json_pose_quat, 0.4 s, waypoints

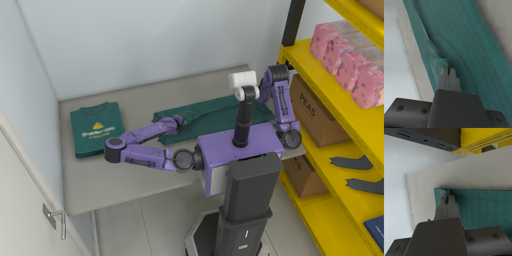R 597 -355 35, 69 -26 -67, -72 -15 -68, 4. L 468 144 53, 54 -55 -64, -42 48 -77, 3. Base. Camera -757 422 1423, 64 -17 -75, -26 -97 0
{"right": {"position": [0.597, -0.355, 0.035], "rotation": [0.159, -0.659, 0.634, -0.372], "gripper": 0.004}, "left": {"position": [0.468, 0.144, 0.053], "rotation": [0.170, -0.329, 0.843, -0.390], "gripper": 0.003}, "base": [0.000, 0.000, 0.000]}

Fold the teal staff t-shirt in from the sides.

{"right": {"position": [0.625, -0.354, 0.055], "rotation": [0.156, -0.663, 0.639, -0.358], "gripper": 0.000}, "left": {"position": [0.538, 0.146, 0.123], "rotation": [0.162, -0.400, 0.840, -0.328], "gripper": 0.001}}
